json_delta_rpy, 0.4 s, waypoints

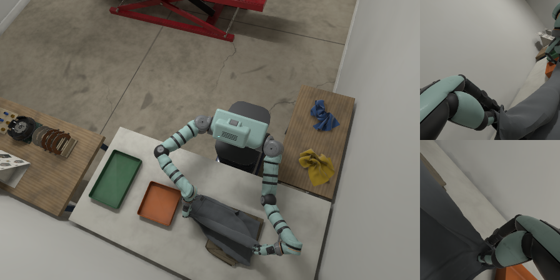R 660 -115 95, 10 0 -99, 99 0 10, 0, tips 13 32 105, 18 43 105, 3 41 105. L 688 302 192, 22 -57 -79, -57 58 -58, 0, tips 10 -33 104, 18 -41 105, 4 -39 104. Base. Camera 643 181 1580, -30 -22 -93, -37 92 -10

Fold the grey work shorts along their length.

{"right": {"position": {"x": -19.3, "y": -0.6, "z": 15.3}, "rotation": {"roll": 0.0, "pitch": -1.1, "yaw": 0.0}, "thumb": {"thumb_x": 4.7, "thumb_y": 36.5, "thumb_z": -21.7}, "index": {"index_x": -2.0, "index_y": -21.8, "index_z": -12.8}, "middle": {"middle_x": 1.3, "middle_y": -10.9, "middle_z": -6.4}}, "left": {"position": {"x": -22.7, "y": 4.9, "z": 19.8}, "rotation": {"roll": 2.5, "pitch": 6.3, "yaw": 8.8}, "thumb": {"thumb_x": 7.8, "thumb_y": -34.1, "thumb_z": -19.7}, "index": {"index_x": -4.4, "index_y": 23.6, "index_z": -13.6}, "middle": {"middle_x": 0.2, "middle_y": 10.0, "middle_z": -6.2}}, "base": {"forward": -0.1, "left": 0.0, "turn_left": 0.0}}
